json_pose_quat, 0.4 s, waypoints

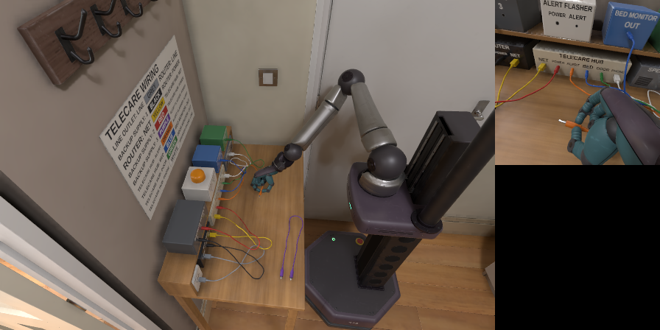R 499 -56 855, 8 49 -87, 99 -17 0, 0, tips 18 35 106, 19 55 108, 7 45 63, -10 42 56, -22 42 51. Base. Camera 394 685 1845, 14 -67 -73, -99 -13 -6
{"arm": {"position": [0.499, -0.056, 0.855], "rotation": [0.165, -0.739, -0.623, -0.195], "gripper": 0.000, "thumb": [0.018, 0.035, 0.106], "index": [0.019, 0.055, 0.108], "middle": [0.007, 0.045, 0.063], "ring": [-0.010, 0.042, 0.056], "little": [-0.022, 0.042, 0.051]}, "base": [0.000, 0.000, 0.000]}

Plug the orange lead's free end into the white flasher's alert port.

{"arm": {"position": [0.532, -0.045, 0.909], "rotation": [0.099, -0.884, -0.399, -0.221], "thumb": [0.019, 0.048, 0.100], "index": [0.021, 0.044, 0.101], "middle": [0.007, 0.045, 0.064], "ring": [-0.011, 0.043, 0.056], "little": [-0.021, 0.042, 0.051]}}
